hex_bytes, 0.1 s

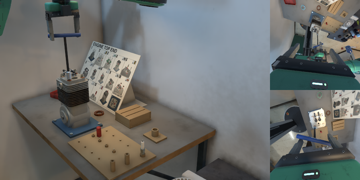R -266 215 1085, 0 100 0, 81 0 58, 90. L -169 51 1316, -28 83 -48, 79 -9 -61, 110. Base. Camera 610, 0 38 93, 100 1 0

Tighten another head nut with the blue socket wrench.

8008008008008008002F7800800800800800800000800800800
